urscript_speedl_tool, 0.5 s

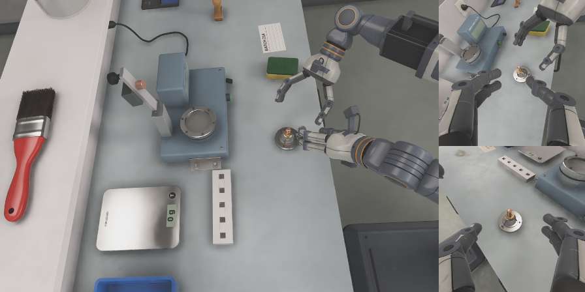R 135 794 515, -49 64 -58, -79 -5 62, 103, tips 0 -61 146, 12 60 147, -12 60 147. L 147 720 394, -47 62 63, 88 36 30, 41, tips 0 32 146, 12 -25 147, -12 -25 147. Camera 889, -9 88 46, 99 10 0

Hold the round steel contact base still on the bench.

speedl(in_tool([-0.031, -0.005, 0.061, 0.13, 0.04, -0.19]), a=5) # right
rq_move(46) # right
set_thumb([0.000, 0.000, 0.000]) # right
set_index([0.000, 0.000, 0.000]) # right
set_middle([0.000, 0.000, 0.000]) # right
speedl(in_tool([-0.017, 0.027, 0.089, 0.14, 0.02, 0.03]), a=5) # left
rq_move(220) # left
set_thumb([0.000, -0.026, -0.008]) # left
set_index([0.000, 0.020, -0.006]) # left
set_middle([0.000, 0.020, -0.006]) # left
